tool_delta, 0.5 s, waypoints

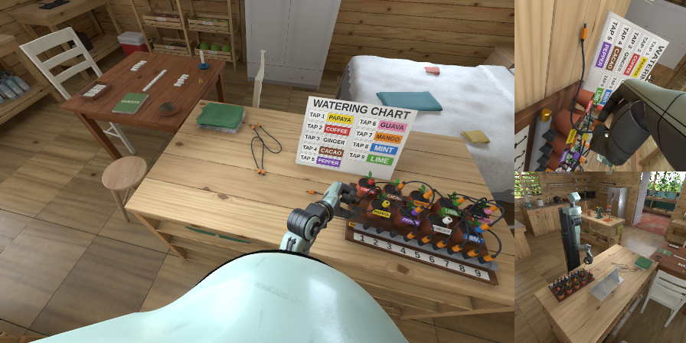R 340 621 337, 95 30 -5, 3 7 100, 0, tips 23 41 129, 24 67 132, 8 54 76, -13 52 67. Base. Camera 1575, 0 79 61, 100 0 0

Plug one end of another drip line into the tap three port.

R488482537489507487499t502516492i504485491m500500500r500500500 B500500500
